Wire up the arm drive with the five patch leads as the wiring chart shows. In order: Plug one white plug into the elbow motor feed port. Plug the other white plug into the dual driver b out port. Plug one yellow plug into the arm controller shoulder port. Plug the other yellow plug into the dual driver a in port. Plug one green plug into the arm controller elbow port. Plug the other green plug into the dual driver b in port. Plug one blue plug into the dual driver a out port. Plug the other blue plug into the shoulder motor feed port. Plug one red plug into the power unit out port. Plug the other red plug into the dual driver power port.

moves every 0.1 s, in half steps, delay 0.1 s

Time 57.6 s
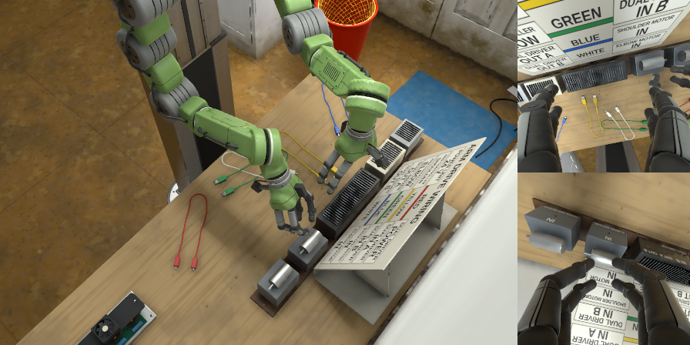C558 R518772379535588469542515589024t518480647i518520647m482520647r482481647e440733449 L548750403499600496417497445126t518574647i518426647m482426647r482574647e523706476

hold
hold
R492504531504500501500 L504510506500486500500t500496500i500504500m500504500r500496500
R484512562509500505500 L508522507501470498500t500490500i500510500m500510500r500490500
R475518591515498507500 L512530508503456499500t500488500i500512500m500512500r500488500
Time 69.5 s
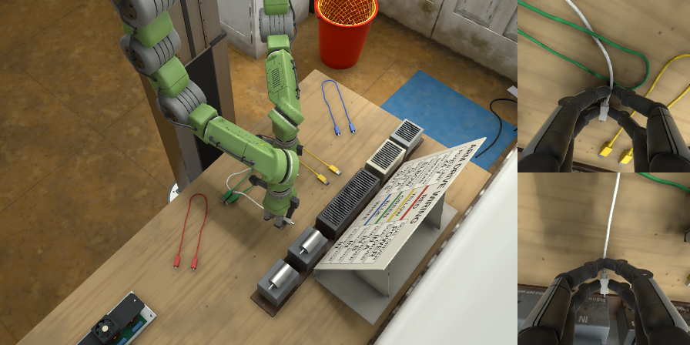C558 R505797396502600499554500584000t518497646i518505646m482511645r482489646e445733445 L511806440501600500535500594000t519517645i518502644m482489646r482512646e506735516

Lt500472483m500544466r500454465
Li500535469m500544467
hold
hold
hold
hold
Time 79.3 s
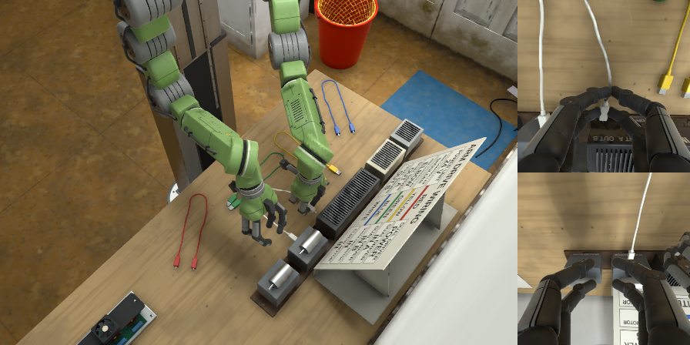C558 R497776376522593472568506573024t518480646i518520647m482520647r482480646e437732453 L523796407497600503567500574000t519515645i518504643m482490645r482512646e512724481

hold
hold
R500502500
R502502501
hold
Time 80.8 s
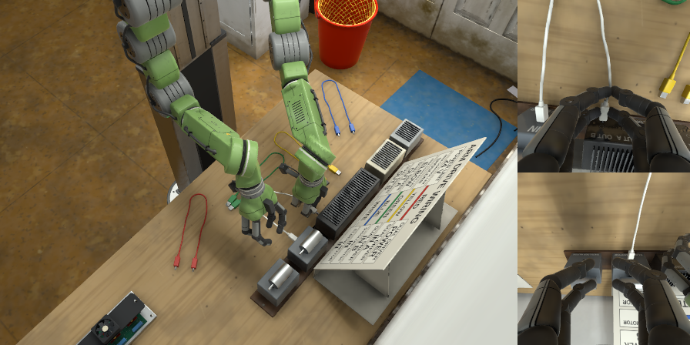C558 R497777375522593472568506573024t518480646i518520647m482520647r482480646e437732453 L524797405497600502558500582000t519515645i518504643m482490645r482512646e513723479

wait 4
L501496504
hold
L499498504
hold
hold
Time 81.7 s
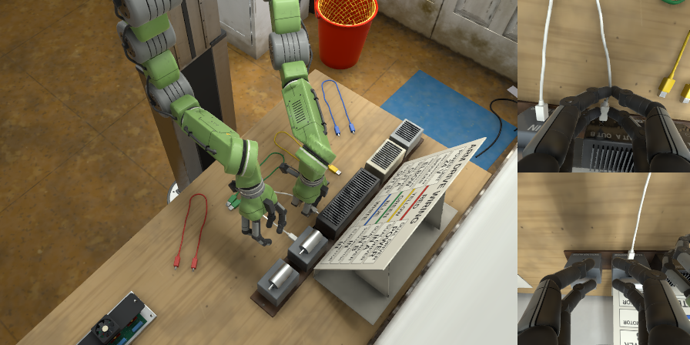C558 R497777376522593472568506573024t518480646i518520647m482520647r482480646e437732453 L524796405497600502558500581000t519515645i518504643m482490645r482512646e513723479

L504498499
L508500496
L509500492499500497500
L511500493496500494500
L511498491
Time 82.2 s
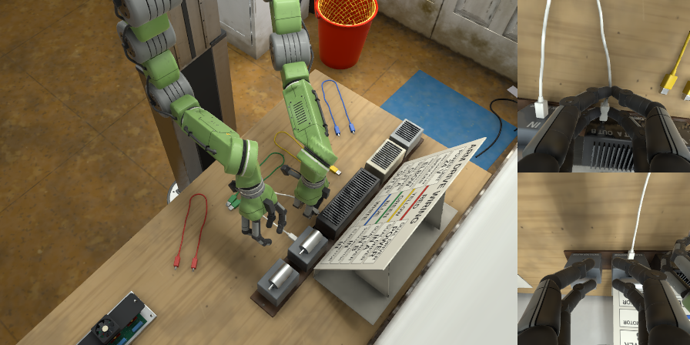C558 R497777375522593472568506573024t518480646i518520647m482520647r482480646e437732453 L525797403499600501558500581000t519515645i518504643m482490645r482512646e513722478

L514498490
L517498487
L520498485r500453465
R503500499 L519496487
hold
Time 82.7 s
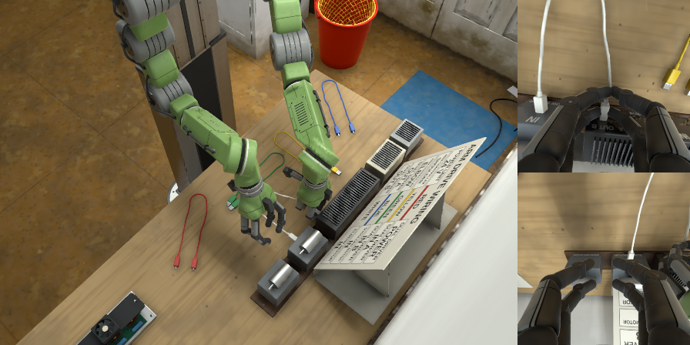C558 R497776376522593472568506573024t518480646i518520647m482520647r482480646e437732453 L527797402499600501558500581000t519515645i518504643m482490645r482512646e514721476

L508496496
L503496499
L499496504
L496496505
L496496505
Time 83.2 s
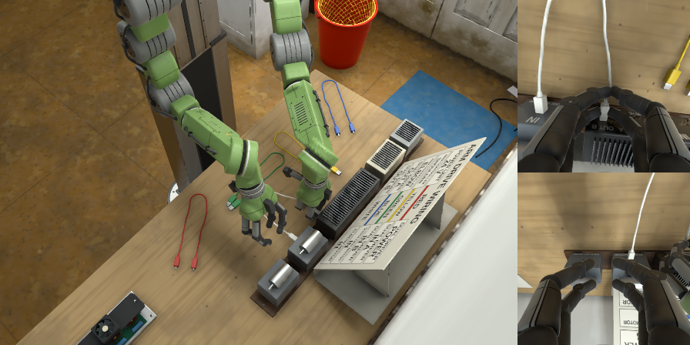C558 R497777375522594472568506573024t518480646i518520647m482520647r482480646e437732453 L527797402499600500558500581000t519515645i518504643m482490645r482512646e514722477

hold
hold
Lt500474485i500531473m500540471r500457469
Lt500485494i500512490m500523487r500474486
Lt500499501i500486502m500499499r500498498
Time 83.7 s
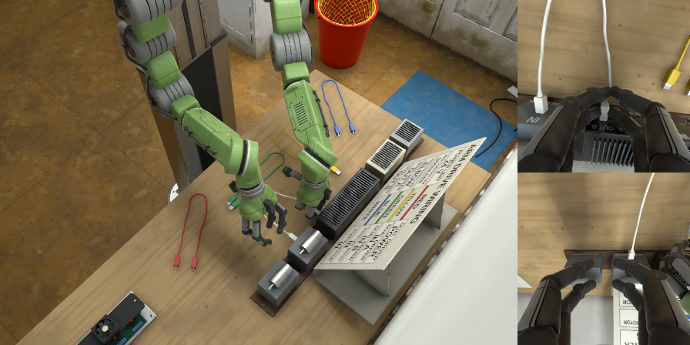C558 R497777375522593472568506573024t518480646i518520647m482520647r482480646e437732453 L526797402499600500558500581000t519515644i518504643m482490645r482512646e514722477

Lt500505502i500476504m500490501r500508500
Lt500507502i500475504m500489501r500509500
L499498504i500483502m500490501r500508500
Li500494501m500496501r500503501
Li500501500
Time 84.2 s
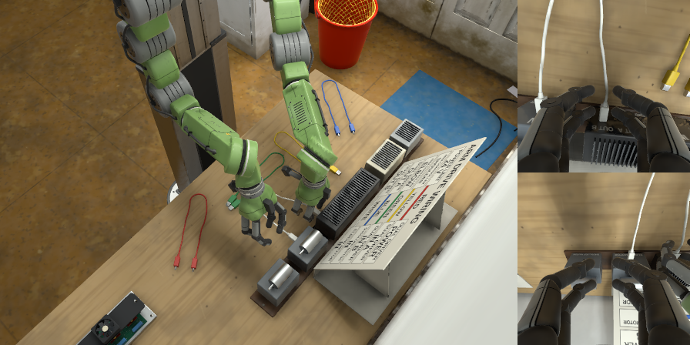C558 R497776375522593472568506573024t518480646i518520647m482520647r482480646e437732453 L526797403499600500558500581026t519520646i518478646m482479647r482521646e513722478

Li500502500m500501500r500499500
Lt500499500
Lm500501500
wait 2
L496474505
L495452509496500501500
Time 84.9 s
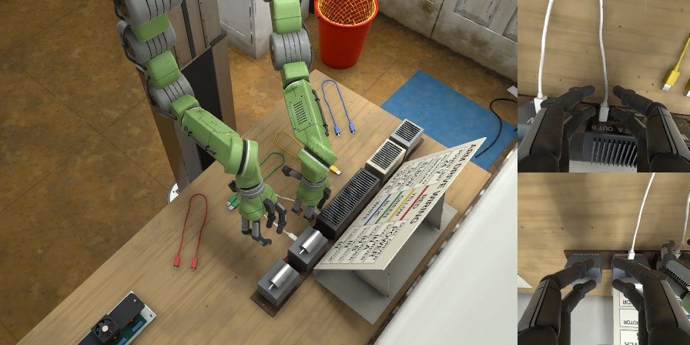C558 R497777375522593472568506573024t518480646i518520647m482520647r482480646e437732453 L526796403499600500558500581024t519520646i518480647m482480647r482520646e514722478

L499450523484500497500
R502498507 L504456539477502494500
R516502528504500499500 L515466562478504495500
R534506551509502499500 L526478582485508495500
R553512574515504499500 L534490595494512494500
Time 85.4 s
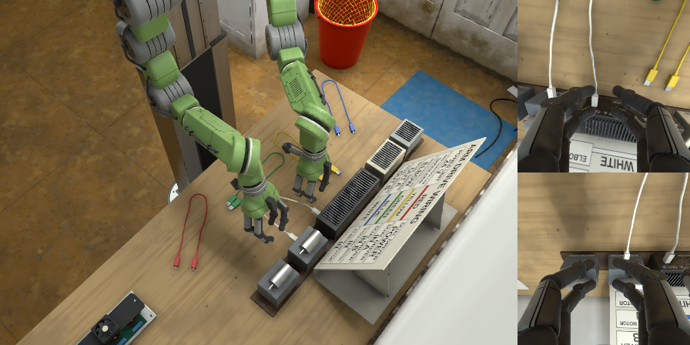C558 R499777379522594474568504573024t518480646i518520647m482520647r482480646e437732453 L528784412502599485560511579024t519520646i518480646m482480647r482520646e511729494

R565516591519504500500 L540498604500514494500
R571518597518504502500 L542504609504514493500
R570516595518504502500 L543512607508514494500
R553512576514504502500 L534530589521512501500
R537508554510502503500 L526548563529510507500
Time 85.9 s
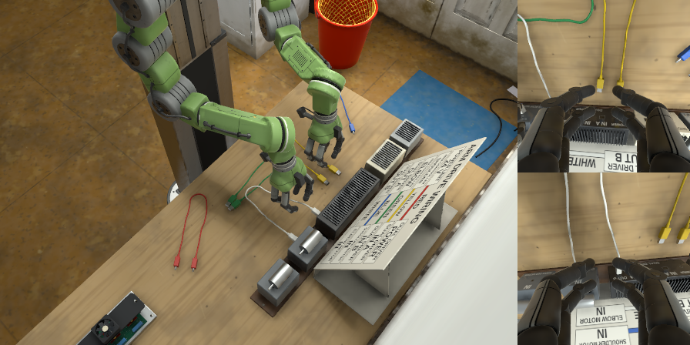C558 R518782405519597488571495570024t518480646i518520647m482520647r482480646e440733450 L539787441504599489571505571024t519520646i518480646m482480647r482520646e508734519

R518504529 L514554534523506506500
L503550511
R497500501503500499500 L497528501
L497508501
hold
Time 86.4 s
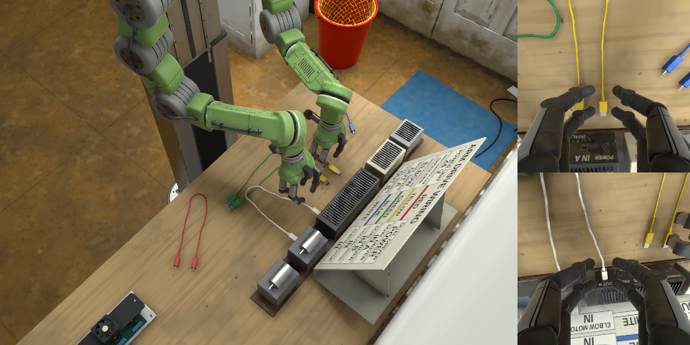C558 R520783408518598491572493569024t518480646i518520647m482520647r482480646e441733449 L541797445501600499572500569024t519520646i518480646m482480647r482520646e509734516

hold
hold
hold
hold
L500498500
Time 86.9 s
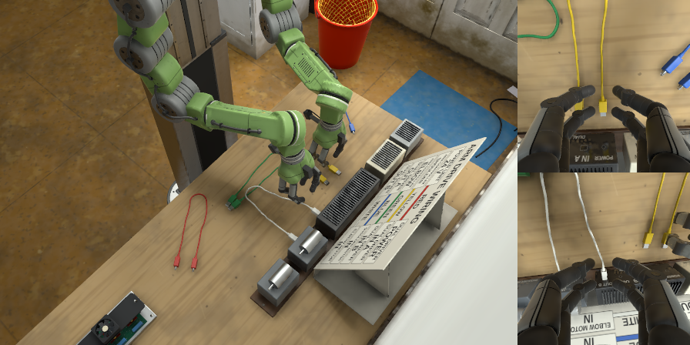C558 R520783408518598491572493569024t518480646i518520647m482520647r482480646e441733449 L541797446501600499572500569024t519520646i518480646m482480647r482520646e509734516

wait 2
L497500501
hold
L501506496500496500500
L508514488500490500500
L508524488500490500500
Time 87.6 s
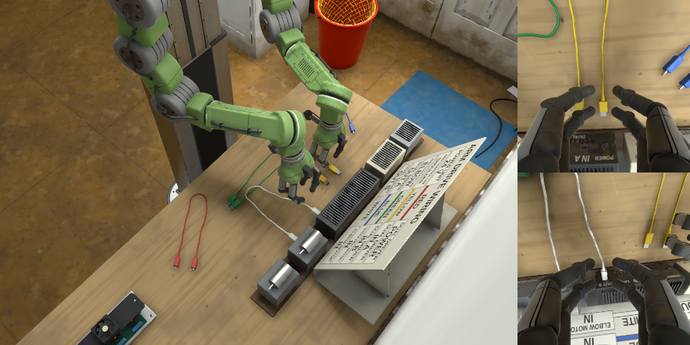C558 R520783408518598491572493569024t518480646i518520647m482520647r482480646e441733449 L541797445501600499572500570024t519520646i518480646m482480647r482520646e509734516

L504532493
L500532500500498500500
L497526501
L497516501
L499506502498500499500
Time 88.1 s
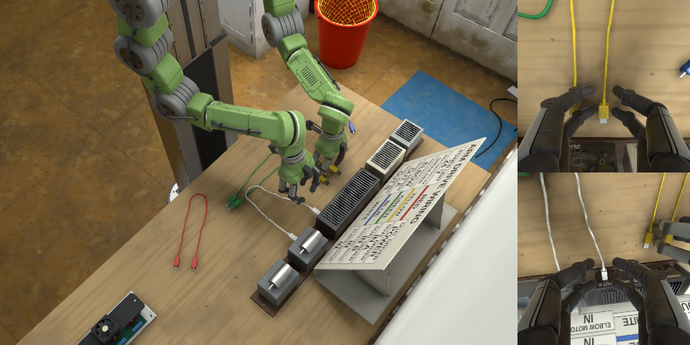C558 R520783408518598491572493569024t518480646i518520647m482520647r482480646e441733449 L543806443501600500568500573023t519520646i518480646m482480647r482520646e510734513

hold
hold
L499500502t500498500i500502500m500503500r500498500
Lt500496500i500504500m500505500r500495500
Lt500495500
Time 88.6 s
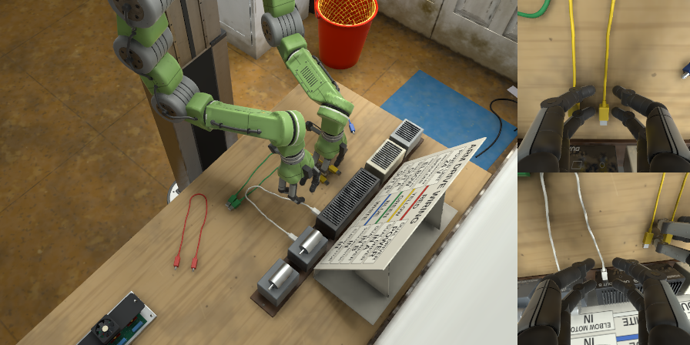C558 R520783408518598491572493569024t518480646i518520647m482520647r482480646e441733449 L543806443501600499568500573023t519519646i518480646m482480647r482520646e510734513

Lt500495500i500504500m500505500r500495500
Lt500495500i500504500m500505500r500495500
Lt500495500i500504500m500505500r500495500
Lt500495500i500504500m500501500r500501500
L499500504t500495500i500504500r500501499
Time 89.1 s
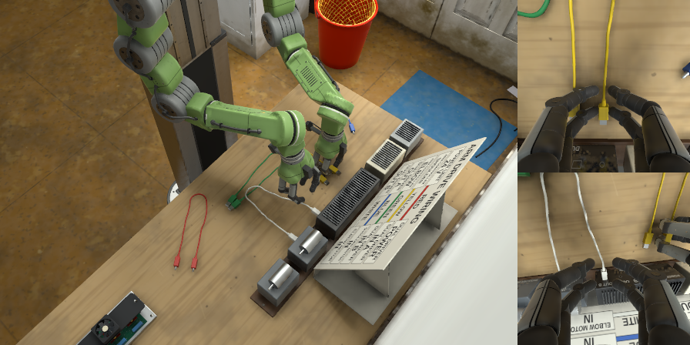C558 R520783408518598491572493569024t518480646i518520647m482520647r482480646e441733449 L543805443501600499568500573008t519511646i518487646m482486647r482515647e510734513

Lt500495500i500504500m500500499
Lt500495500i500504500
Lt500495500i500504500
Lt500495500i500505500
Lt500494500i500506500
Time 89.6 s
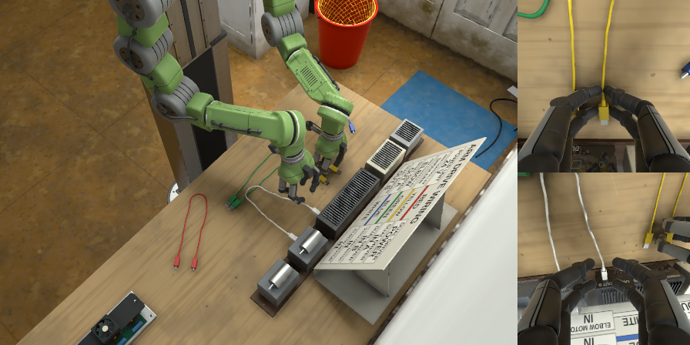C558 R520783408518598491572493569024t518480646i518520647m482520647r482480646e441733449 L543805443501600499568500573000t519506647i518490647m482485647r482516646e510734514

Li500507499
Lt500497499i500508499
Lt500486493i500519491m500516494r500485495
Lt500473483i500536477m500533482r500467483
Lt500463472i500547460m500545467r500455468
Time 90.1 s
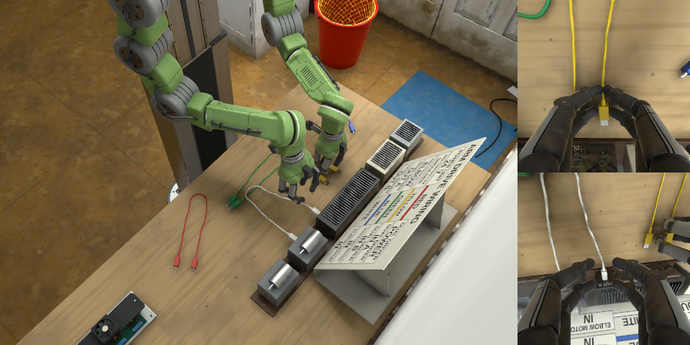C558 R520783408518598491572493569024t518480646i518520647m482520647r482480646e441733449 L543805443501600499568500573000t519504648i518492648m482487646r482514646e510734513

Li500547460
Lt500466474m500544467
hold
hold
L499474508
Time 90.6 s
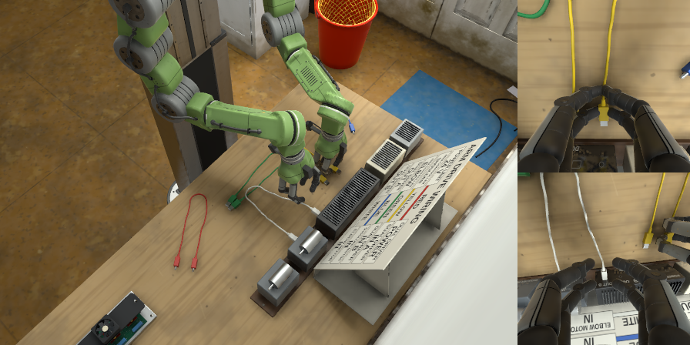C558 R520783408518598491572493569024t518480646i518520647m482520647r482480646e441733449 L543805443501600499568500573000t519502647i518493647m482488646r482513645e510734513

R501498504 L504450520500496500500i500546461
R508498521 L515456549500476500500
R517500544503498499500 L522474575500454500500
R528502568504496499500 L521488576500436500500
R538504584504494501500 L520496568500426500500
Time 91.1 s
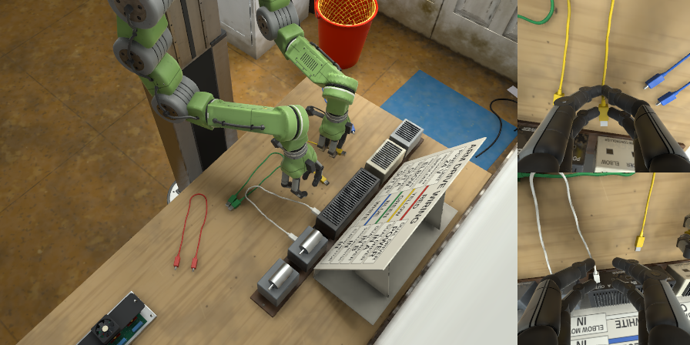C558 R524783417519598493571492570024t518480646i518520647m482520647r482480646e441733449 L547797457501600499543501590000t519502647i518493647m482488646r482513645e506734523

R542510590507494504500 L522500568500424500500
R540518585507494511500 L523500571502430501500
R531534565508494521500 L519500565502458501500
R520548540508496528500 L514500553501486498500
R511550518505498518500 L509500530
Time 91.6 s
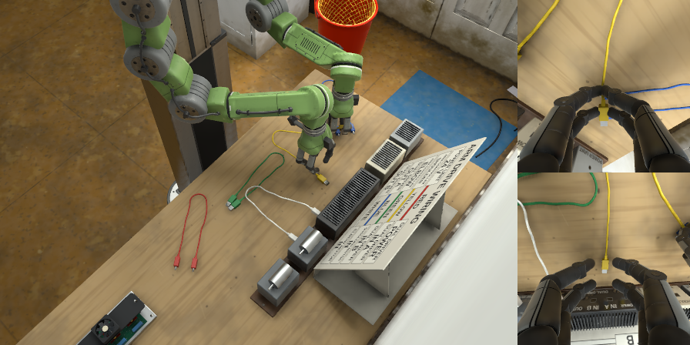C558 R533791436504600498568499573024t518480646i518520647m482520647r482480646e454732448 L552797474501600499496501600000t519502647i518493647m482488646r482513645e499734531

R502542507
R496524501 L497498501
R496506499
hold
hold
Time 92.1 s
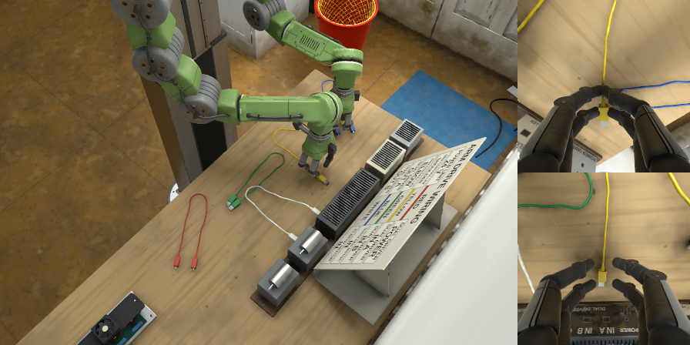C558 R533797437501600499568500574024t518480646i518520647m482520647r482480646e456732447 L552797475502600499496501600000t519502647i518493647m482488646r482513645e498734531

hold
hold
R501510496500512500500
R502522492500522500500
R502530494500518500500
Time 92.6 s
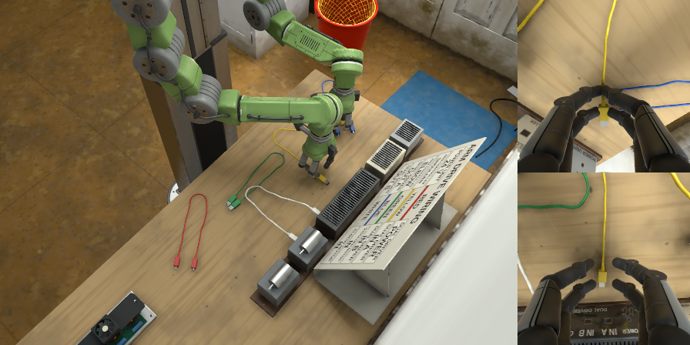C558 R534799436501600499574500568024t518480646i518520647m482520647r482480646e457732447 L553797475502600500497501600000t519502647i518493647m482488646r482513645e498734531

R500532500
R497528501
R497520501
R497510501
hold
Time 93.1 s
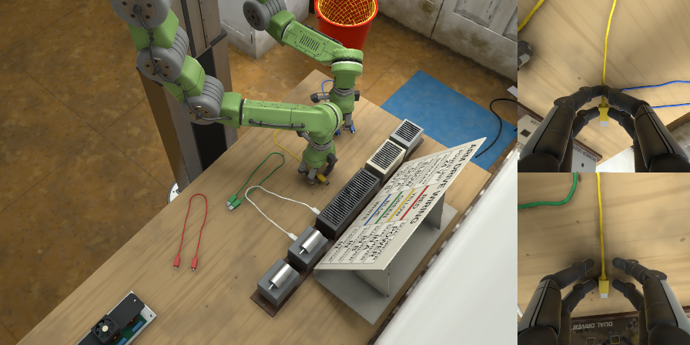C558 R534806436501600499576500565023t518480646i518520646m482520647r482480646e458733447 L552797475502600500497501600000t519502647i518493647m482488646r482513645e498734531

hold
R498500499t500504500i500496500m500496500r500504500
R498498499m500495500r500505500
Rt500505500m500495500
Rt500505500i500496500m500495500r500505500
Rt500505500i500496500m500495500r500505500
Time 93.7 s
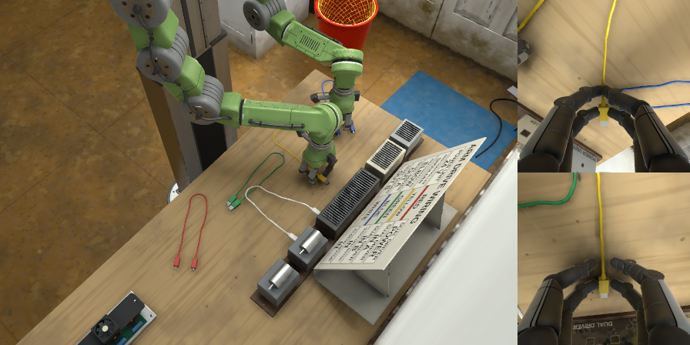C558 R534806436501600499576500565016t518484646i518516646m482516647r482484647e458733447 L553797475502600500497501600000t519502647i518493647m482488646r482513645e498734531

Rt500505500i500496500m500499500r500502500
Rt500505500i500496500r500500499
Rt500505500i500496500m500500499r500500499
Rt500505500i500496500
Rt500505500i500495500
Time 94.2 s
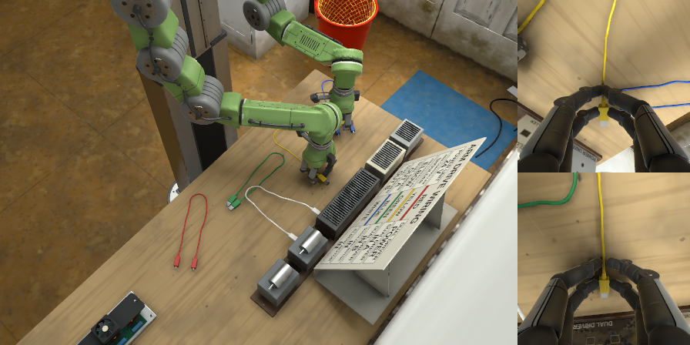C558 R534805436501600499576500565002t518493647i518511646m482515647r482485647e458733447 L553797475502600500497501600000t519502647i518493647m482488646r482513645e498734531

Rt500505500i500495500
Rt500506500i500494500
Ri500493499
Rt500504498i500496498m500498499r500502499
Rt500517490i500477487m500479491r500521491
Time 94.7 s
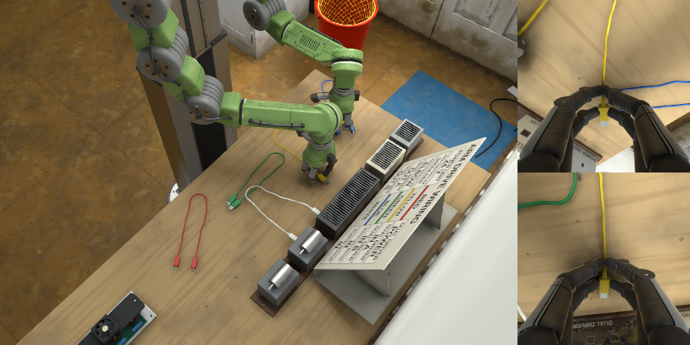C558 R534805436501600499576500565000t518495649i518509648m482516647r482485647e458733447 L552797475502600500497501600000t519502647i518493647m482488646r482513645e498734531

Rt500529481i500461473m500463478r500537478
Rt500535473i500452460m500454467r500545467
Rt500533475i500453462
Ri500454462r500544468
Rm500456468
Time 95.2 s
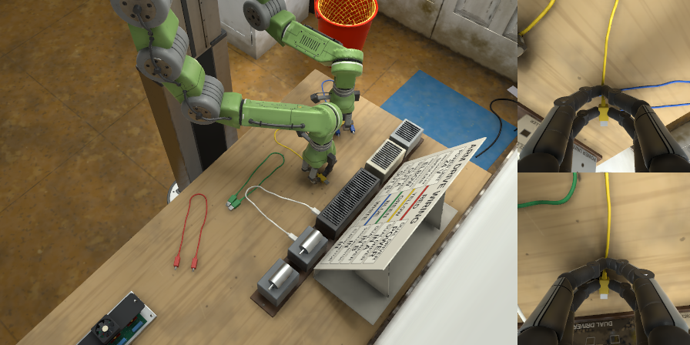C558 R534805436501600499576500565000t518500645i518508647m482513645r482488645e458733447 L553797475502600500497501600000t519502647i518493647m482488646r482513645e498734531

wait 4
R497498501
hold
hold
R497500501
hold
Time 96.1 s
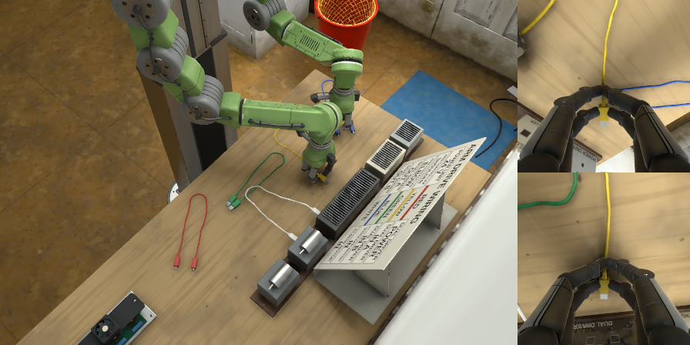C558 R534805436501600499576500565000t518500646i518508647m482513645r482488645e458733447 L553797475502600500497501600000t519501646i518493647m482488646r482513645e498734531

R497484501 L498486499500502500500
R497460501 L500460500498506499500
R501434498501496496500 L511452491495522496500
R503414497501490490500 L529462476494546492500
R514434488501486496500 L539478464496562492500
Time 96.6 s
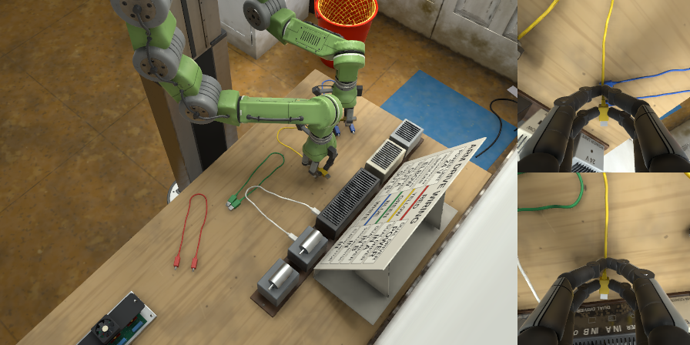C558 R534795436503600500574498567000t518500645i518508647m482513645r482488645e456732447 L555790474503600497509503600000t519501646i518493647m482488646r482513645e498733531

R533486477504484512500 L542492463501566498500
R538524473505486516500 L543508464509564505500
R533538477 L549520461513562511500
R518532485 L542530463511546510500
R504512495 L530536474505522504500
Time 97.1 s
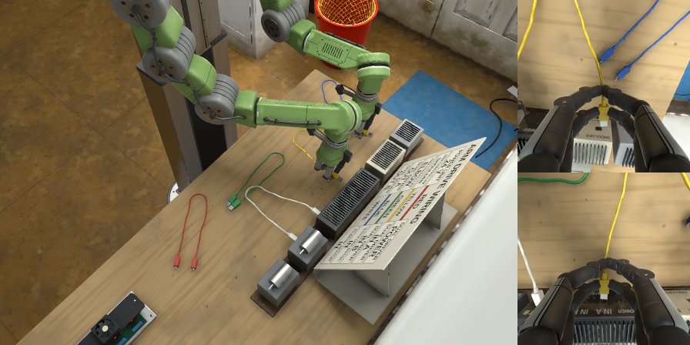C558 R542796430497600503567500574000t518500645i518508647m482513645r482488645e468729444 L568792462497600502565500576000t519501646i518493647m482488646r482513645e514733515

R496500501501500498500 L513530485
L501512496
hold
L497500501500500500500
L500500500
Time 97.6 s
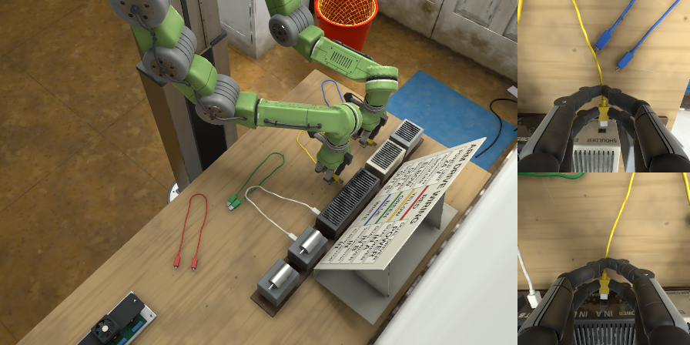C558 R542796430497600503567500574000t518500645i518508647m482513645r482488645e468729444 L570796461497600502567500574000t519501646i518493647m482488646r482513645e516733513

hold
hold
hold
L496496501
hold
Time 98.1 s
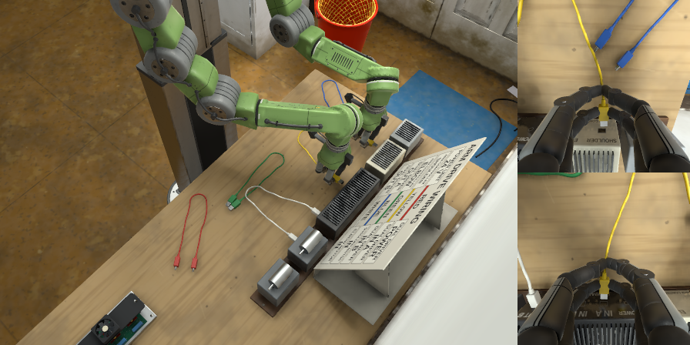C558 R542796430497600503567500574000t518500645i518508647m482513645r482488645e468729444 L570796460497600502567500574000t519501646i518493647m482488646r482513645e517733513

hold
hold
hold
hold
hold
hold
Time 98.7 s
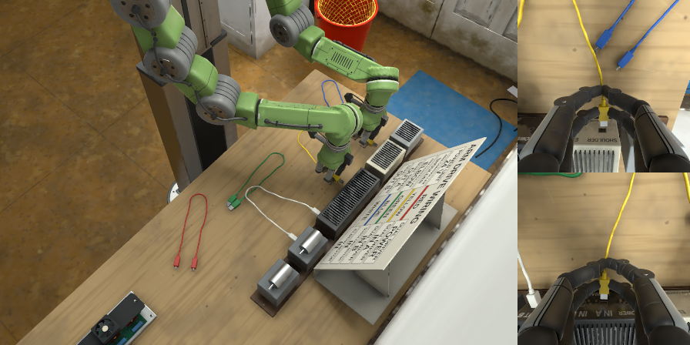C558 R542796430497600503567500574000t518500645i518508647m482513645r482488645e468729444 L570796460497600502567500574000t519501646i518493647m482488646r482513645e517733513

hold
R502500492501496503500 L504500495498504499500
R509500484501490504500 L509502490499508497500
R511500485 L510502489
R508500490 L508500490
R507498492497500495500 L507498492498500499500
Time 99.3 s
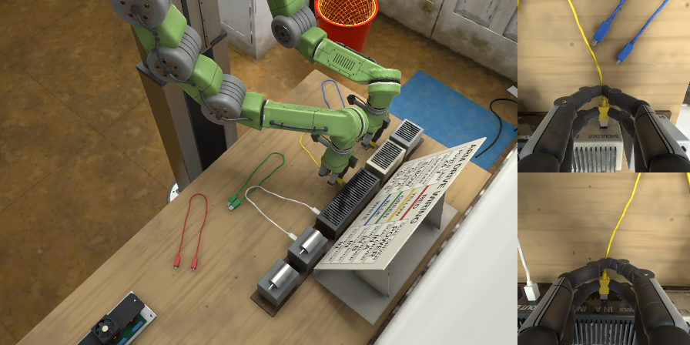C558 R544797427495600503564501577000t518500645i518508647m482513645r482488645e472727442 L572797458498600502570500572000t519501646i518493647m482488646r482513645e518732511

R507498492494500492500 L509498490497500497500
R510498489494500494500 L513498487
R516498484 L516496484
R521498482 L518498485
R518498483 L520496483
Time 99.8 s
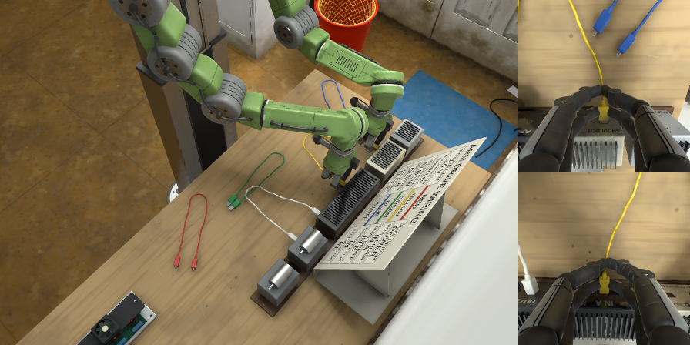C558 R546797425498600501564501577000t518500645i518508647m482513645r482488645e473727442 L574797457498600501570500572000t519501646i518493647m482488646r482513645e520732509

R518496483 L518496483
hold
R506496494 L506498494
R503496499 L503498499
R497498501 L497498501
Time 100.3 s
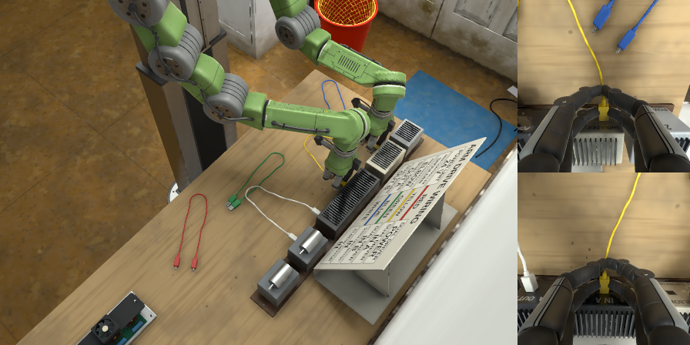C558 R547797425498600500564501577000t518500645i518508647m482513645r482488645e474727441 L575797456499600501570500572000t519501646i518493647m482488646r482513645e521731508

R494498504 L494498504
R494498504 L494498504
hold
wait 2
Rt500531477i500453462m500456469r500543469 Lt499467475i500546462m500543468r500458470
Rt500520485i500464474m500466479r500534479 Lt499478484i500535475m500534479r500467480
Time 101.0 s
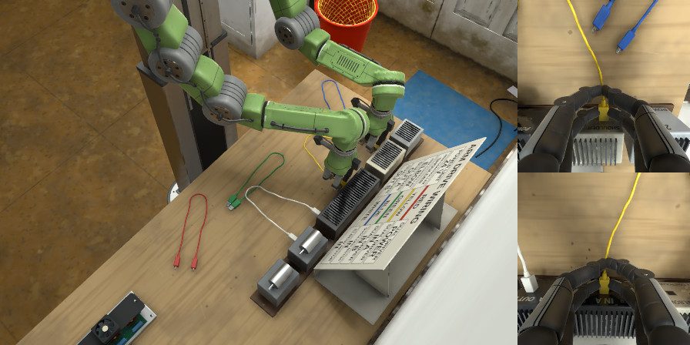C558 R547797425499600500564501577000t518500645i518508647m482513645r482488645e472728442 L575797456499600501570500572000t519501646i518493647m482488646r482513645e520732509

Rt500499496i500489492m500487494r500512494 Lt499500496i500510492m500512494r500488495
Rt500483501i500509499m500505501r500494501 Lt500516500i500490499m500495500r500505501
Rt500482501i500514500m500507501r500492501 Lt500518500i500487500m500492500r500507501
Rt500486502i500516502m500508501r500492501 Lt500514501i500485502m500492501r500508501
Ri500509502 Lt500506501i500492501
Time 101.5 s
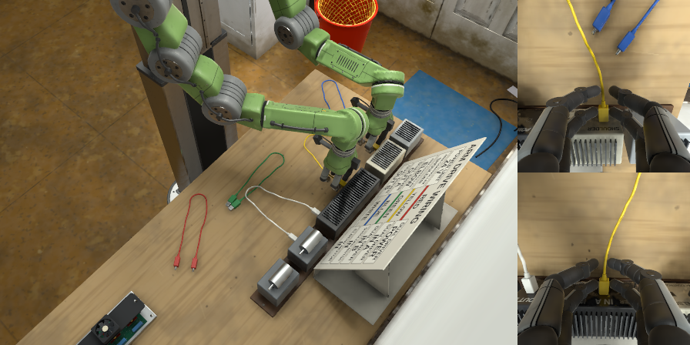C558 R546797425499600500564501577021t518481646i518518646m482519647r482481646e472728442 L574797456499600501570500572020t519519646i518483646m482481646r482519646e519732510

Ri500502500m500502500r500498500 Lm500498501r500502501
Ri500499500m500499500r500501500 Lm500501500
Rr500501500 Lm500501500r500499500
Rm500499500
hold
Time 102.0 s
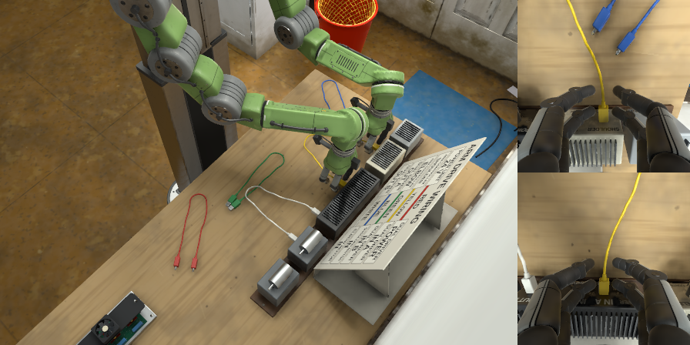C558 R546797425499600500564501577024t518480646i518520647m482520647r482480647e472728442 L574797456499600501570500572024t519520647i518480646m482480647r482521647e520732510

hold
hold
R495474503501500498500 L495478503
R490450505499500496500 L492460504497500497500
R480442498495506484500 L489450501490500491500
R468446489490516473500 L482450496484504484500
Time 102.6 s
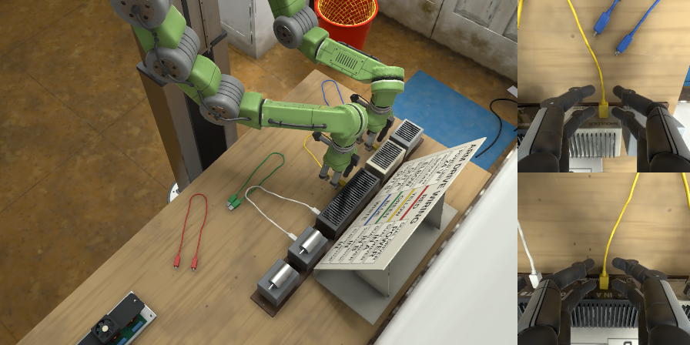C558 R546790426502600499564499577024t518480646i518520647m482520647r482480647e466729443 L574792457501600499570500572024t519520647i518480646m482480647r482520647e517732512

R458454480487536477500 L477450482481520487500e473510525
R458464474488556486500 L473456468485536495500e489506509
R461472470494568494500 L476466463492544499500e505498491
R466478468498570499500 L481476462499546504500e515492480
R468484469501572503500 L483480463504546506500e520490471
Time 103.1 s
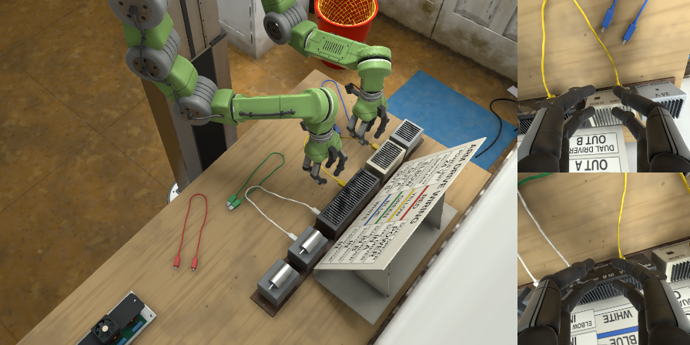C558 R535779419514598486591494542024t518480646i518520647m482520647r482480647e454732446 L568780450505599485586503550024t519520647i518480646m482480647r482520647e514733513

R466484470505574504500 L480480466507548504500e521490467
R463482471511572504500 L478480465510548501500
R460480468513572504500 L476480465513546500500
R457478465518572504500 L473478460513546498500
R456478462519568500500 L472478457511546497500
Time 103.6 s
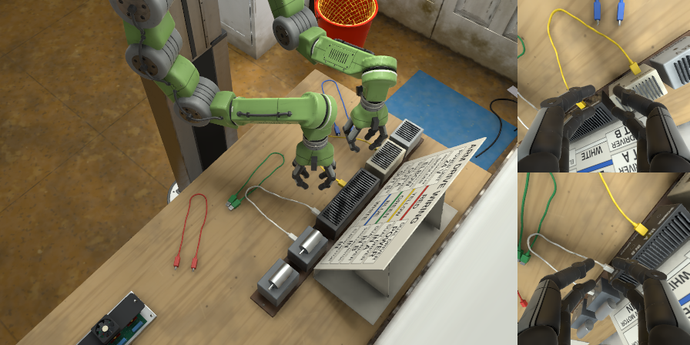C558 R526775410501599490597496474024t518480646i518520647m482520647r482480647e455730443 L563775440498600494600503508024t519520647i518480646m482480647r482520647e520729503

R463484467515550499500 L477480461508536496500
R470488475509532499500 L482484471506522496500
R483492488504516499500 L490490486503510497500
R494496498
R499498502499500502500
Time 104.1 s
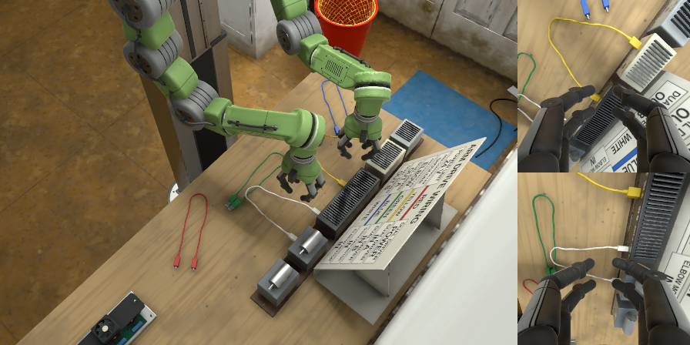C558 R518771403501600500582499443024t518480646i518520647m482520647r482480647e454730441 L558771432500600501599500485024t519520647i518480646m482480647r482520647e521726497

hold
hold
B500500499
L497498501 B497502493
B491504481
